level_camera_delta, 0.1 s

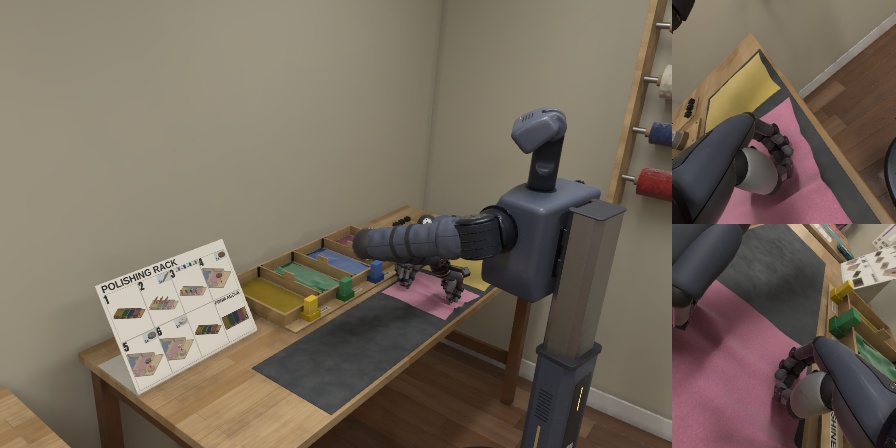R 295 996 1902, -1 100 0, -67 -1 -74, 1, tips 17 45 120, 23 63 124, 6 58 122, -10 40 64, -21 39 58. L 429 996 1792, 1 100 1, -67 1 -74, 0, tips 16 -45 120, 23 -62 124, 6 -58 122, -10 -40 63, -21 -39 57. Base. Camera 1009, 1 38 93, 100 -4 0

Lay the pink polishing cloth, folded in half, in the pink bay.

R502505501500500499499t498485504i501502501m500507503r500500502l500500502 L498504499499500500499t500497499i500507498m500502500r500500497l501499499 B500500500
